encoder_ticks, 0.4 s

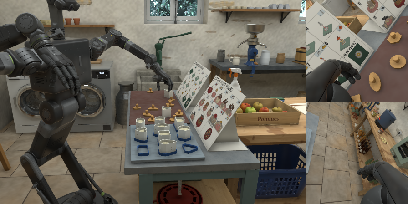R joints 138 84 -107 123 -93 84 -141, 369 -360 363, 0 0 -100, 100 0 0, 96, tips 15 -12 123, 21 106 124, 4 106 125, -13 107 122, -28 104 102. L joints 54 108 -81 104 91 -25 6, 317 578 117, 0 -1 -100, -99 -13 0, 56, tips 15 -11 125, 24 -82 125, 6 -82 125, -10 -40 66, -22 -39 59. Torso joints 379. Base. Camera 1005 -965 587, -42 85 -32, 89 45 0
3619,3009,827,3448,994,3005,439,96,15,-12,123,21,106,124,4,106,125,-13,107,122,-28,104,102,2659,3276,1123,3232,3078,1760,2122,56,15,-11,125,24,-82,125,6,-82,125,-10,-40,66,-22,-39,59,379,0,0,2048

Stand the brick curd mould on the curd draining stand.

3618,3009,826,3449,993,3004,439,96,15,-12,123,21,106,124,4,106,125,-13,107,122,-28,104,102,2665,3281,1102,3150,2922,1737,2424,56,15,-12,125,24,-82,125,6,-82,126,-10,-40,66,-21,-39,59,380,0,0,2048
